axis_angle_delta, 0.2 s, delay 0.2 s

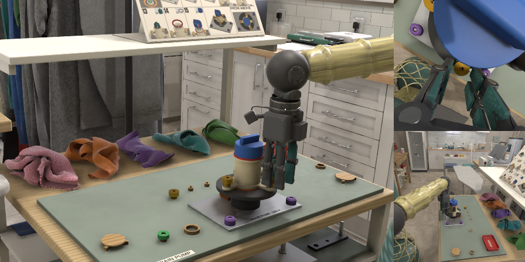R 537 -243 108, 0 0 -100, 10 -99 0, 32. Camera -42 660 533, 64 -71 -30, -73 -68 3

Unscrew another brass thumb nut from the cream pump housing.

position: 0.3 1.2 0.1; rotation: 0.00 0.00 -1.00 41.6
